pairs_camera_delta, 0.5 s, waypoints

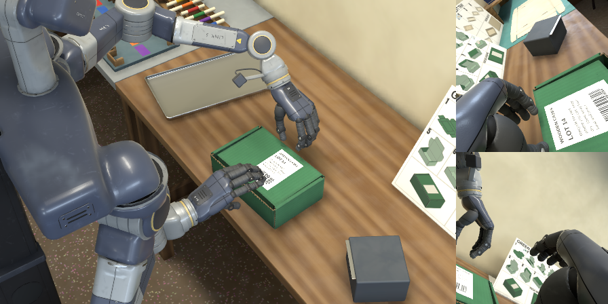R 36 78 1484, 75 6 66, 44 -79 -42, 80, tips 15 -1 124, 21 94 126, 4 95 126, -13 95 122, -27 95 107. L 152 -28 1646, 4 81 59, -69 -40 60, 38, tips 15 -20 125, 21 -73 125, 4 -73 125, -12 -74 121, -27 -75 109. Base. Camera 1259, -3 -71 -70

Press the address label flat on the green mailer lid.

R: position x=-15 y=-15 z=+54 rotation rx=-0.1 ry=-0.1 rz=-0.1 thumb thumb_x=+0 thumb_y=+0 thumb_z=+0 index index_x=+0 index_y=+0 index_z=+0 middle middle_x=+0 middle_y=+0 middle_z=+0 ring ring_x=+0 ring_y=+0 ring_z=+0 little little_x=+0 little_y=+0 little_z=+0 | L: position x=+20 y=-4 z=+30 rotation rx=+0.0 ry=-0.1 rz=-0.1 grip=+1 thumb thumb_x=+0 thumb_y=+0 thumb_z=+0 index index_x=+0 index_y=+0 index_z=+0 middle middle_x=+0 middle_y=+1 middle_z=+0 ring ring_x=+0 ring_y=+0 ring_z=+0 little little_x=+0 little_y=+0 little_z=+0 | base forward=+0 left=+0 turn_left=+0.0
